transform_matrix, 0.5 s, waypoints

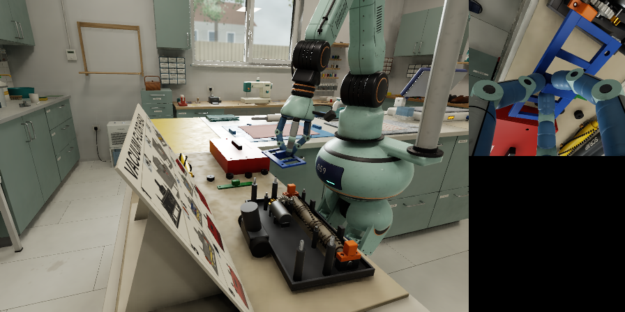R 333 119 143, 16 1 -99, 99 -3 16, 9, tips 0 -11 145, 13 7 146, -12 6 146. Base. Camera 690 705 353, -30 -90 -33, -95 31 2
matrix: 0.029 0.987 0.156 0.333 1.000 -0.030 0.007 0.119 0.012 0.156 -0.988 0.143; gripper: 0.009; thumb: 0.000 -0.011 0.145; index: 0.013 0.007 0.146; middle: -0.012 0.006 0.146
base: 0.000 0.000 0.000

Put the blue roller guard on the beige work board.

matrix: 0.009 0.979 0.202 0.329 1.000 -0.011 0.007 0.092 0.009 0.202 -0.979 0.082; gripper: 0.000; thumb: 0.000 -0.006 0.142; index: -0.003 0.003 0.139; middle: 0.004 0.002 0.138
